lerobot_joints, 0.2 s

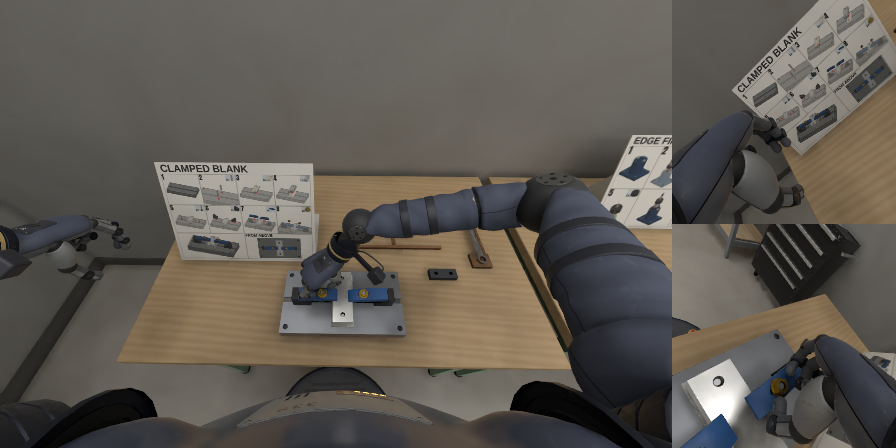R joints 76 23 -109 102 101 -41 -49, 351 32 85, -2 -1 -100, -43 90 0, 17, tips 17 24 107, 17 70 108, 7 43 74, -10 40 66, -21 39 59. L joints 99 116 -99 132 82 -55 8, 351 430 272, 0 0 -100, -98 18 0, 49, tips 15 -15 124, 24 -78 125, 6 -79 125, -10 -40 66, -21 -39 60. Torso joints 838. Base. Camera 124 -1 681, 59 -1 -80, -1 -100 0
{"right_j1.pos": 75.6, "right_j2.pos": 23.4, "right_j3.pos": -109.2, "right_j4.pos": 102.3, "right_j5.pos": 100.6, "right_j6.pos": -40.8, "right_j7.pos": -48.5, "right_grip.pos": 18, "right_thumb_x.pos": 17.1, "right_thumb_y.pos": 24.3, "right_thumb_z.pos": 106.6, "right_index_x.pos": 16.9, "right_index_y.pos": 69.7, "right_index_z.pos": 107.6, "right_middle_x.pos": 6.6, "right_middle_y.pos": 43.4, "right_middle_z.pos": 74.0, "right_ring_x.pos": -9.6, "right_ring_y.pos": 40.5, "right_ring_z.pos": 65.6, "right_little_x.pos": -21.0, "right_little_y.pos": 38.6, "right_little_z.pos": 59.0, "left_j1.pos": 99.0, "left_j2.pos": 115.6, "left_j3.pos": -98.7, "left_j4.pos": 131.7, "left_j5.pos": 82.4, "left_j6.pos": -55.2, "left_j7.pos": 7.6, "left_grip.pos": 51, "left_thumb_x.pos": 14.9, "left_thumb_y.pos": -14.5, "left_thumb_z.pos": 124.4, "left_index_x.pos": 23.5, "left_index_y.pos": -78.2, "left_index_z.pos": 125.4, "left_middle_x.pos": 6.4, "left_middle_y.pos": -78.6, "left_middle_z.pos": 125.1, "left_ring_x.pos": -9.7, "left_ring_y.pos": -40.4, "left_ring_z.pos": 66.1, "left_little_x.pos": -21.4, "left_little_y.pos": -38.8, "left_little_z.pos": 59.5, "t1.pos": 838.5, "forward.pos": 0.0, "left.pos": 0.0, "turn_left.pos": 0.0}

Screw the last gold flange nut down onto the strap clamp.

{"right_j1.pos": 73.1, "right_j2.pos": 19.7, "right_j3.pos": -105.3, "right_j4.pos": 95.8, "right_j5.pos": 107.6, "right_j6.pos": -52.5, "right_j7.pos": -67.1, "right_grip.pos": 18, "right_thumb_x.pos": 17.1, "right_thumb_y.pos": 24.4, "right_thumb_z.pos": 106.5, "right_index_x.pos": 17.0, "right_index_y.pos": 69.8, "right_index_z.pos": 107.5, "right_middle_x.pos": 6.6, "right_middle_y.pos": 43.5, "right_middle_z.pos": 73.2, "right_ring_x.pos": -9.6, "right_ring_y.pos": 40.5, "right_ring_z.pos": 65.6, "right_little_x.pos": -20.8, "right_little_y.pos": 38.6, "right_little_z.pos": 59.2, "left_j1.pos": 99.0, "left_j2.pos": 115.6, "left_j3.pos": -98.7, "left_j4.pos": 131.5, "left_j5.pos": 82.5, "left_j6.pos": -55.2, "left_j7.pos": 7.3, "left_grip.pos": 51, "left_thumb_x.pos": 15.0, "left_thumb_y.pos": -14.6, "left_thumb_z.pos": 124.4, "left_index_x.pos": 23.4, "left_index_y.pos": -78.1, "left_index_z.pos": 125.3, "left_middle_x.pos": 6.4, "left_middle_y.pos": -78.4, "left_middle_z.pos": 125.0, "left_ring_x.pos": -9.7, "left_ring_y.pos": -40.6, "left_ring_z.pos": 65.6, "left_little_x.pos": -21.2, "left_little_y.pos": -38.6, "left_little_z.pos": 59.7, "t1.pos": 838.3, "forward.pos": 0.0, "left.pos": 0.0, "turn_left.pos": 0.0}
